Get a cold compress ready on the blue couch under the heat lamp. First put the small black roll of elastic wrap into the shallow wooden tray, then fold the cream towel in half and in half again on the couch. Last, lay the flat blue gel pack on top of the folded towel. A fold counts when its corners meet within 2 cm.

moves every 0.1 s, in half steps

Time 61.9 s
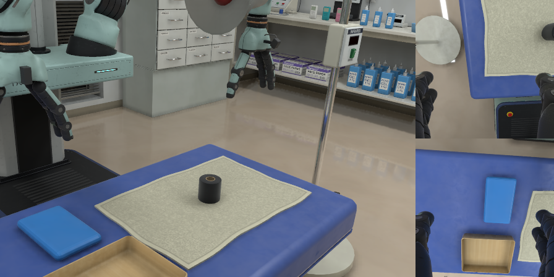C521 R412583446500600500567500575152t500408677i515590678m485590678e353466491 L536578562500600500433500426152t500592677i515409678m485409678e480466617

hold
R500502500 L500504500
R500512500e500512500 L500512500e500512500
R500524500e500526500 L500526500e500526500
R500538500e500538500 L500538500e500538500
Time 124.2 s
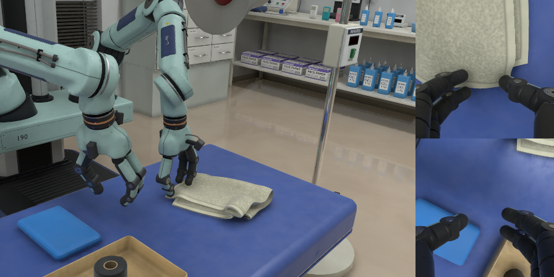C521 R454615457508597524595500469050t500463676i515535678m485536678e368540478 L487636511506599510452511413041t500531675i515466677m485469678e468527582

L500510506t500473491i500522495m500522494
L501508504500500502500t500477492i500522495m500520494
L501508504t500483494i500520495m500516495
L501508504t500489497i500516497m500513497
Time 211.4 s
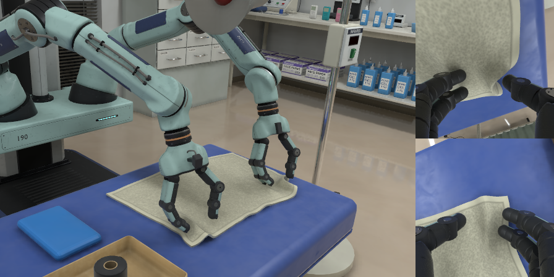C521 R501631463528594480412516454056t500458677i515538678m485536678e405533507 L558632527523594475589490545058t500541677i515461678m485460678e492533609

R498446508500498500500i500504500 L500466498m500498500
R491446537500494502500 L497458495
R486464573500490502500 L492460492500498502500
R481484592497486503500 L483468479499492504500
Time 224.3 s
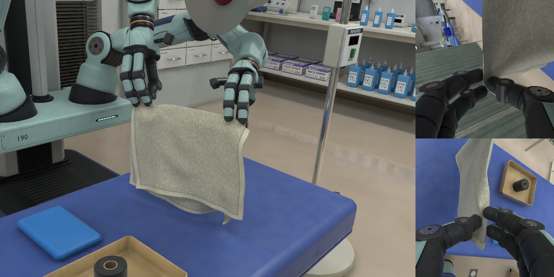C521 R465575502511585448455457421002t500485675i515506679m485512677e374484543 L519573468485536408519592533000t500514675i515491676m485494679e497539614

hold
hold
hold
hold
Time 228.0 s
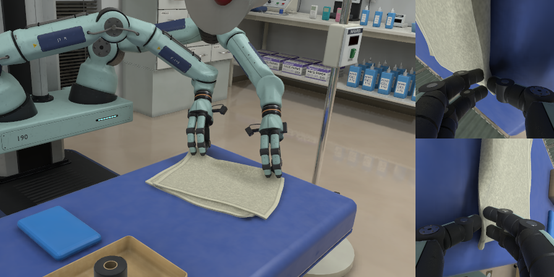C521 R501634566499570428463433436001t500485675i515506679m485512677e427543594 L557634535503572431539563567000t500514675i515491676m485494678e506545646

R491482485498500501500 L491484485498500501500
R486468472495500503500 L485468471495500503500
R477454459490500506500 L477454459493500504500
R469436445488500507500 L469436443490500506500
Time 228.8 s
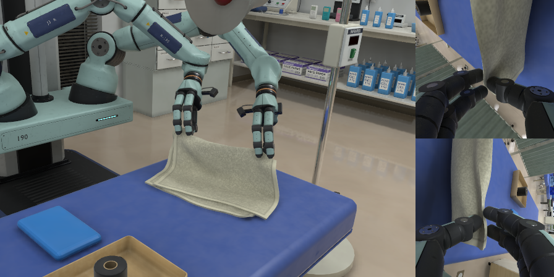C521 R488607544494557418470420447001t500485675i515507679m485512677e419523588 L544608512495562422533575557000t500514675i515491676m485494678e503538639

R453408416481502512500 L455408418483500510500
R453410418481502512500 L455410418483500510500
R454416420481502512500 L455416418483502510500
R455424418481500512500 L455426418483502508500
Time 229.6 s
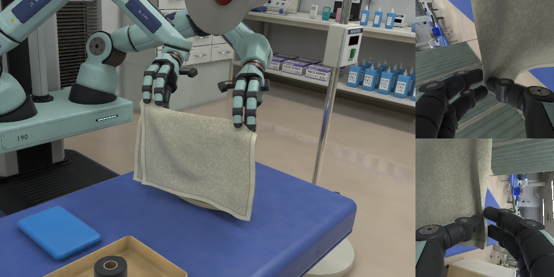C521 R469578510487534407482407469001t500486675i515507679m485512677e406504581 L525579479487543411522589540000t500514675i515491676m485494678e499536622

R469468445486500507500 L469470443488502507500
R474474456488502505500 L474472454490502506500
R480478466491502504500 L482478466493500504500
R487484476495500505500 L489486479
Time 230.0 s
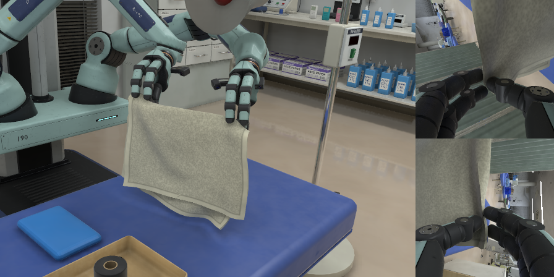C521 R464573501486527405486404476001t500486675i515507679m485512677e404501579 L520574470485537409519592534000t500514675i515491676m485494678e498539616

R493490488 L493490486496500501500
R495496495498500501500 L496496493
hold
hold
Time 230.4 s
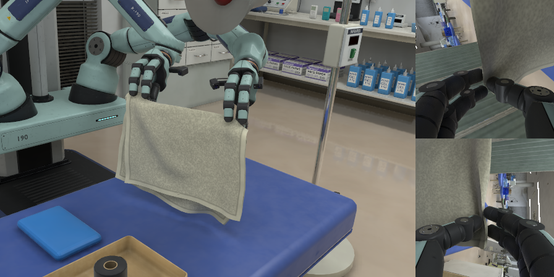C521 R463572500485525404487404477001t500486675i515507679m485512677e403501579 L519573468484536408519592533000t500514675i515491676m485494678e497540615

hold
R500500500
hold
hold
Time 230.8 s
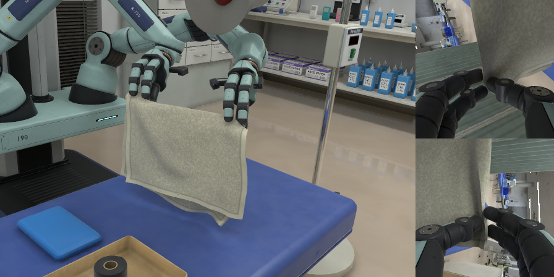C521 R463572500485525404487404477001t500486675i515507679m485512677e403501579 L519573468484536408519592533000t500514675i515491676m485494678e497540615

hold
hold
hold
hold
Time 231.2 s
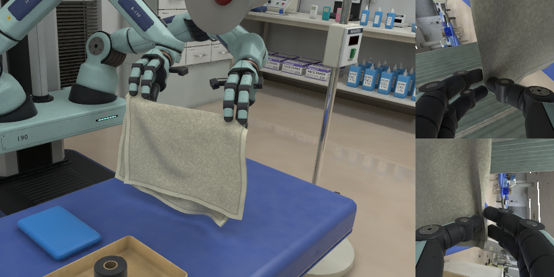C521 R463572500485525404487404477001t500486675i515507679m485512677e404501579 L519573468484536408519592533000t500514675i515491676m485494678e497540615

hold
hold
hold
hold
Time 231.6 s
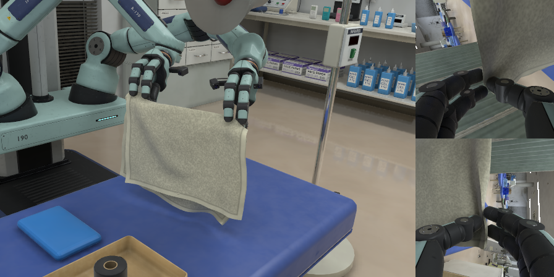C521 R463572500485525404487404477001t500486675i515507679m485512677e404501579 L519573468484536408519592533000t500514675i515491676m485494678e497540615

hold
hold
hold
hold
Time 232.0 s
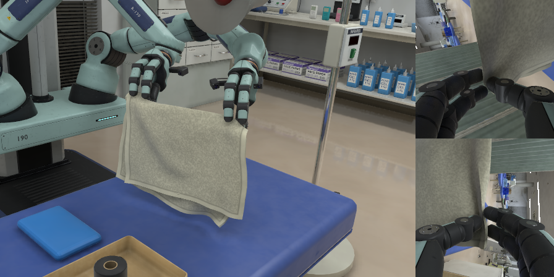C521 R463572500485525404487404477001t500486675i515507679m485512677e404501579 L519573468484536408519592533000t500514675i515491676m485494678e497540615

hold
hold
hold
hold
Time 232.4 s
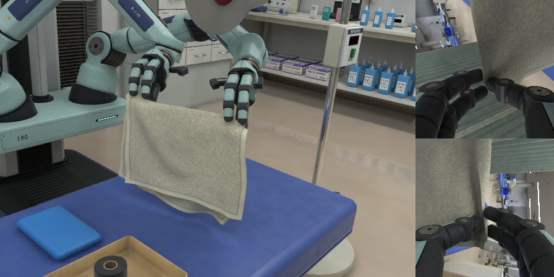C521 R463572500485525404487404477001t500486675i515507679m485512677e404501579 L519573468484536408519592533000t500514675i515491676m485494678e497540615

hold
hold
hold
hold
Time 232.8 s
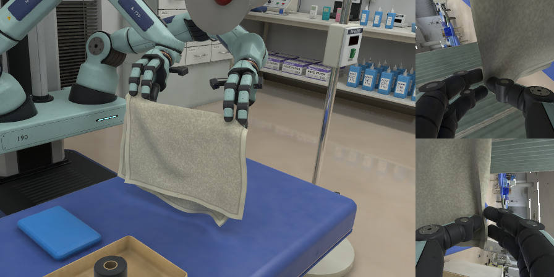C521 R463572500485525404487404477001t500486675i515507679m485512677e404501579 L519573468484536408519592533000t500514675i515491676m485494678e497540615

hold
hold
hold
hold
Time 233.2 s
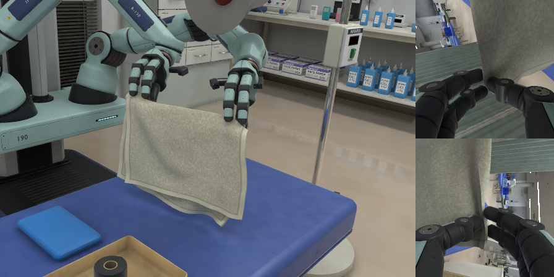C521 R463572500485525404487404477001t500486675i515507679m485512677e404501579 L519573468484536408519592533000t500514675i515491676m485494678e497540615

hold
hold
hold
hold
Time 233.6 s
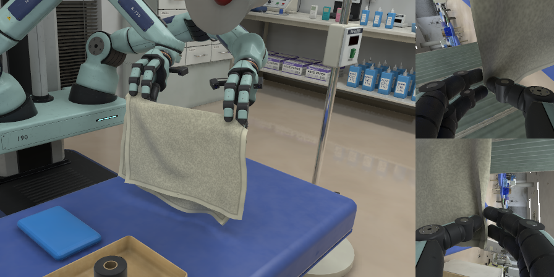C521 R463572500485525404487404477001t500486675i515507679m485512677e404501579 L519573468484536408519592533000t500514675i515491676m485494678e497540615

R497502503 L497500503
R492504508 L492502508
R485508517 L485508517
R481516526502500500500 L481516524
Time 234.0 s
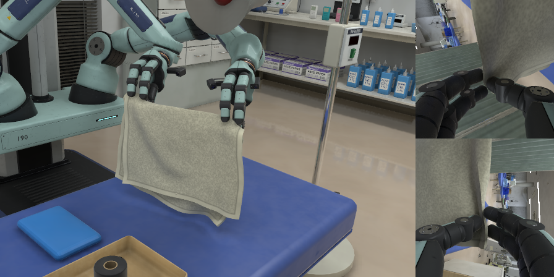C521 R461573502486525404487404477001t500486675i515507679m485512677e403501580 L517574471484536408519592533000t500514675i515491676m485494678e498539617

R483532535507500498500 L485534533502500499500
R492548541512500493500 L492548541507500496500
R505562545517502490500 L507562545512500493500
R517568546524502487500 L519570546517500492500
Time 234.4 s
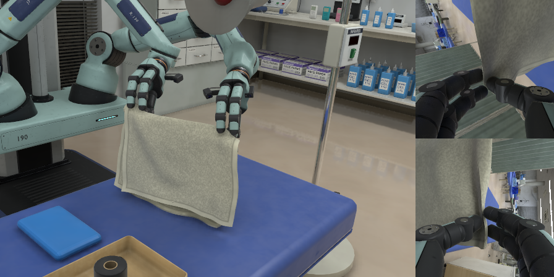C521 R461584511487535407481407468001t500486675i515507679m485512677e403501581 L517585479487542410522590539000t500514675i515491676m485494678e500538624

R528572546531500483500 L527576548521500491500
R529572549536500480500 L528572551521500489500
R528574552538500479500 L530572553524500487500
R530574553541500477500 L530576553526500486500
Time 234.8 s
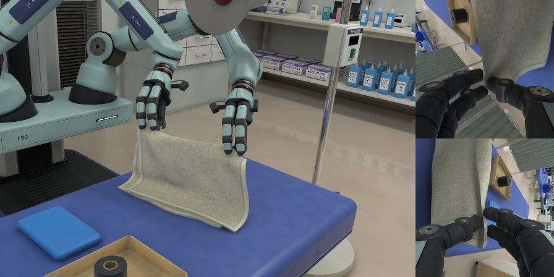C521 R467601522493558419469421447001t500485675i515507679m485512677e405502575 L523601490491556418529580552000t500514675i515491676m485494678e500536627

R528574552543498478500 L528574552526500486500
R528572552543498478500 L530574553526500486500
R528574552543500478500 L531574555526500486500
R530572551541500477500 L530572553526500486500
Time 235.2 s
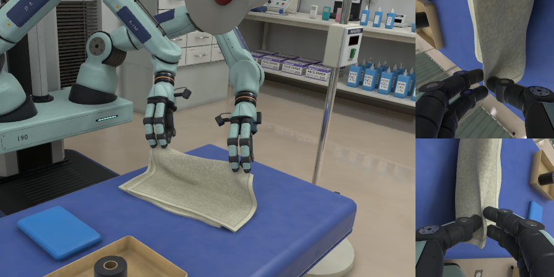C521 R473615532503576435459442430001t500485675i515506679m485511677e406502566 L529615500496569428536569563000t500514675i515491675m485494678e498532625

R527570548538500479500e507508446 L528570551524500487500
R525566548534498482500e510512453 L525566548521500489500
R519556538526498486500 L519556538517500492500
R515546529519498490500 L515544529512500493500
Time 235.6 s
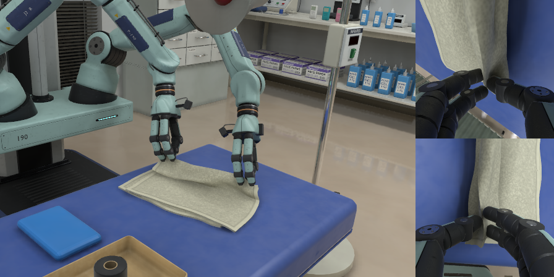C521 R479628542513588454454464419001t500485675i515506679m485511676e408505558 L534629510502579438541556572000t500514675i515491675m485495678e497532623

R510532517512500493500 L512530519507500496500
R506520510 L506518510505500497500
R501508504 L503508505
R500502502
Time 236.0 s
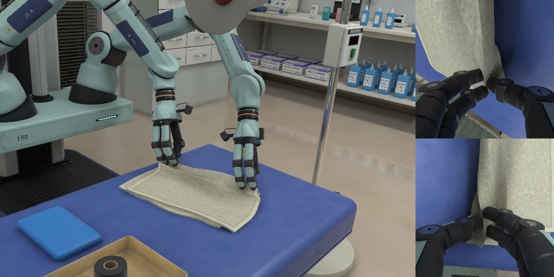C521 R480633545516589458452470417001t500485675i515506679m485511676e410507557 L536633513504581441542552574000t500514675i515491675m485495678e497533622

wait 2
L500500498
R500500500504500499500 Lt500481490i500510495m500517491
R501500502510500494500 L500496500t500499498i500494501m500496498
R503500505515500491500 L500494500t500520501i500475503m500479500
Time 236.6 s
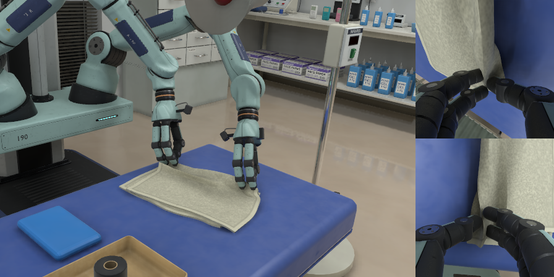C521 R480633545517590461452473416001t500485675i515506679m485511676e409506555 L536633513504581441542552574000t500514675i515490675m485494677e497532622

R502498507515500491500 L500492498t500528502i500469503m500471501
R503498505514500493500m500484493 L500494498t500527502i500473501m500472501
R502498507517498492500 L500492500t500513501i500487500m500480500
R505500505517500492500 L506484510t500507500
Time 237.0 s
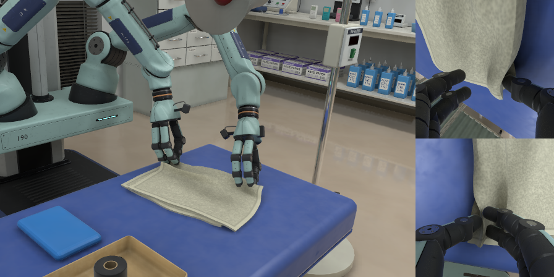C521 R481633547523593471451485414001t500485675i515506679m485511676e406504549 L536631513504581441542552574056t500540676i515460678m485464678e497531622

R503502505517500492500 L514466526500500502500t500505500m500495500
R502500507515500491500 L513454516497502505500t500503500
R502498507515500491500 L497450481492504508500t500499500
R503500505512500493500 L481466444491502510500
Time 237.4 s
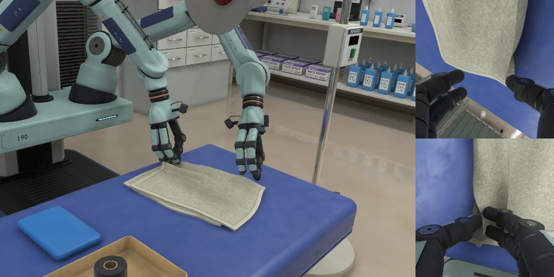C521 R482633548529594480450497413001t500485675i515506679m485510676e404503544 L537623514501579439542555572062t500544676i515459678m485460678e497530626

L476486424492502508500
L472498415495502505500
L475504413495500505500
L473502413493500504500
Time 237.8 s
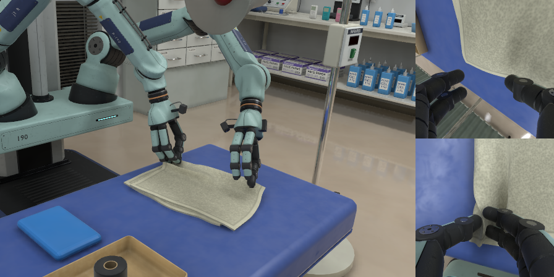C521 R482633549530594483450500413001t500485675i515506678m485510676e403503543 L532621497496577436539560569061t500543676i515459678m485460678e496535615

L473504413493500504500
L473504413493500502500
L473504413493500502500
L480504433495500503500
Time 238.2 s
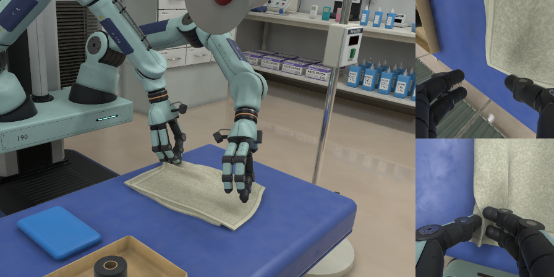C521 R482633549530594483450500413001t500485675i515506678m485510676e403503543 L526622479493574433538564567061t500543676i515459678m485460678e493544602

L490502467
L500498494498500500500
R500500500
L500500500
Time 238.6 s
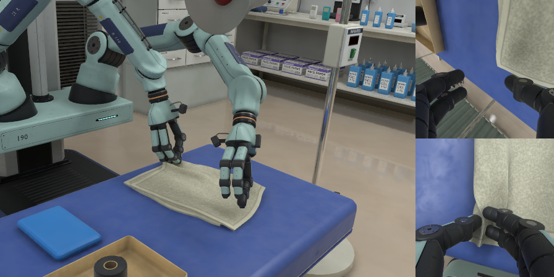C521 R482633549530594483450500413001t500485675i515506678m485510676e403503543 L525622475493573432537566566061t500543676i515459678m485460678e491546598

L498504500
L499516496
L500532492
L500538492
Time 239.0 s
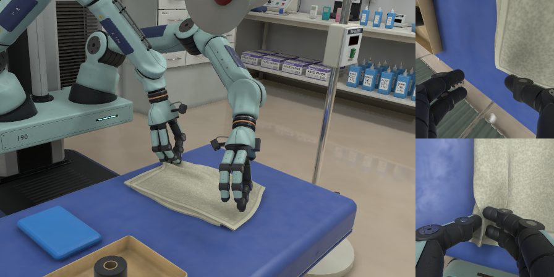C521 R482633548530594483450500413001t500485675i515506678m485510676e403503543 L524626474493573432537566566061t500543676i515459678m485460678e492549597

L501534494
L501524496
L500518498
L500510498
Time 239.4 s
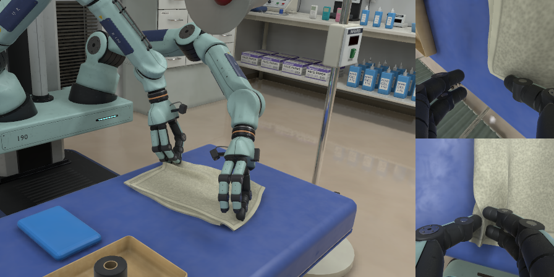C521 R482633548530594483450500413001t500485675i515506678m485510676e403503543 L525631473493573432537566566060t500542676i515459678m485460678e492553596

L499508498
L494506492t500502501
L490504489
L487504486t500503501
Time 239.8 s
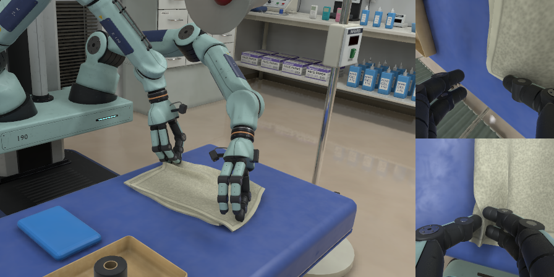C521 R482633549530594483450500413001t500485675i515506678m485510676e403503543 L524631472493573432538565566058t500540676i515459678m485460678e491553595

L489504487t500504501
hold
L497500497t500504501
L498478500t500505501
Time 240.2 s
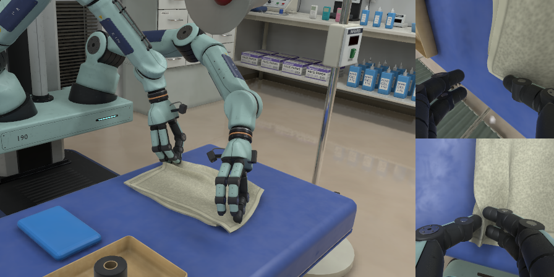C521 R482633548530594483450500413001t500485675i515506678m485510676e403503543 L523631470493573432538565566059t500541676i515459678m485460678e490553594

L499456504500500500500
L508448527509502498500t500502500
L518458552520504495500t500498499
L524478576529506493500
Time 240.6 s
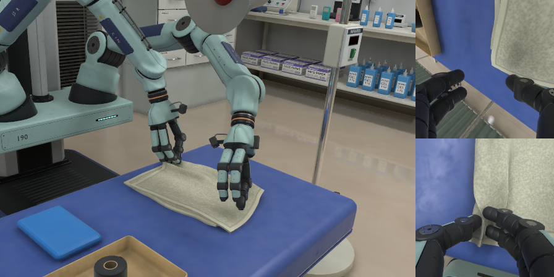C521 R482633548530594483450500413001t500485675i515506678m485510676e403503543 L524623476494577436540560569062t500544677i515459678m485460678e489545596

L527496589533506492500t500498500
L529504596535506492500
L529504596537506493500
L529502596537508493500
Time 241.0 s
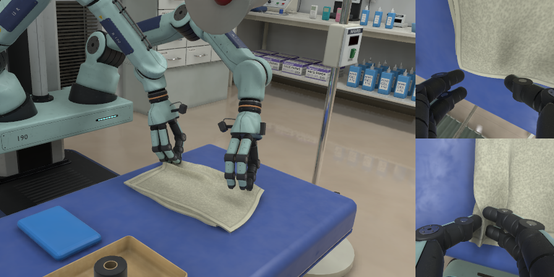C521 R482633549530594483450500413001t500485675i515506678m485510676e403503543 L531623495497590456546541579060t500542677i515459678m485460678e488536598

L531504597537508491500
L531506599537506491500
L526506591535506492500
L518502558524504496500
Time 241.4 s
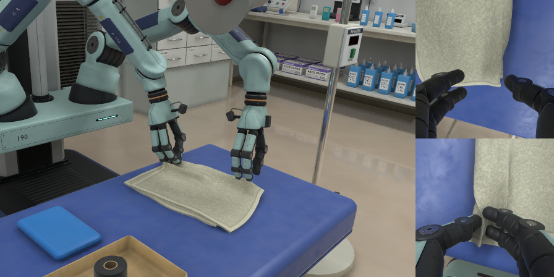C521 R482633548530594483450500413001t500485675i515506678m485510676e403503543 L537624515501598479552518584060t500542677i515459678m485460678e486532599

L509500523
L499502504
hold
L500500500
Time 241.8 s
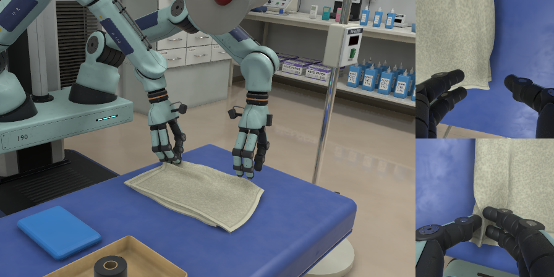C521 R482633548530594483450500413001t500485675i515506678m485510676e403503543 L538624518501599483552514584060t500542677i515459678m485460678e485532599

L495502511504502499500
L485506535508504502500
L477508552510506502500
R500500500 L473508557510506502500
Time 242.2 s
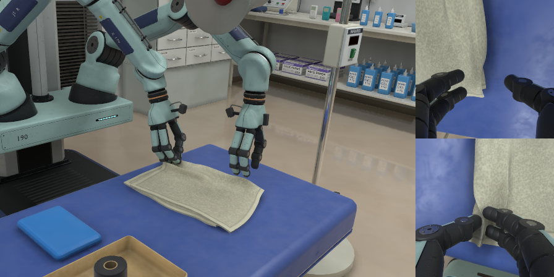C521 R482633548530594483450500413001t500485675i515506678m485510676e403503543 L535625525501599487554510583060t500542677i515459678m485460678e485528601

L475514551510506502500
L482522539508504502500
L490530524
L495532511
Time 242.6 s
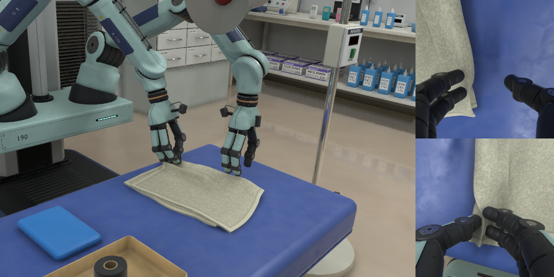C521 R482633548530594483450500413001t500485675i515506678m485510676e403503543 L531629533499600492557507582060t500542677i515459678m485460678e485524605

L499534504
L500536500
L500528498
hold
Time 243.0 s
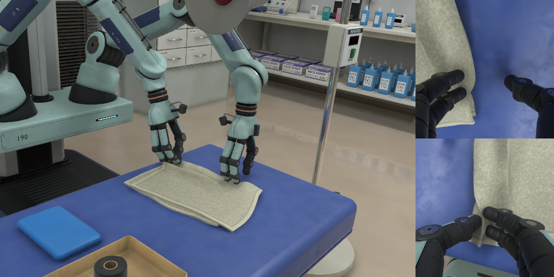C521 R482633548530594483450500413001t500485675i515506678m485510676e403503543 L531636533499600492557507582061t500542677i515459678m485459678e486527604

hold
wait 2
Lm500501501
Lm500502501
L499492498
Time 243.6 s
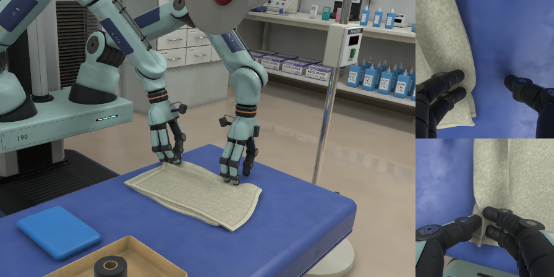C521 R482633548530594483450500413001t500485675i515506678m485510676e403503543 L531636533499600492557507582061t500542677i515459678m485459679e487528604

L492478490m500502500
L487476478
L481488468
L483506471m500500499
